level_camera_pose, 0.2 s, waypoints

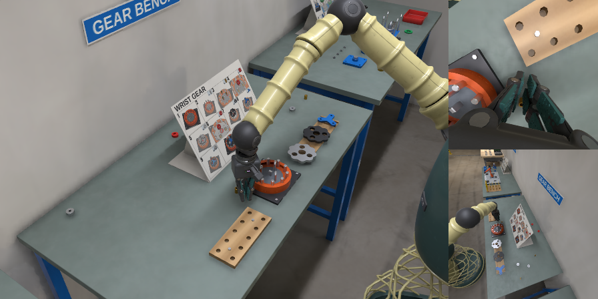R 61 970 995, 0 100 0, -97 0 -22, 10. Base. Camera 1019, 0 62 78, 100 1 0
R515742499500600500403500478010 B500500500

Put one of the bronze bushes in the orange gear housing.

R514740501500600500401500489014
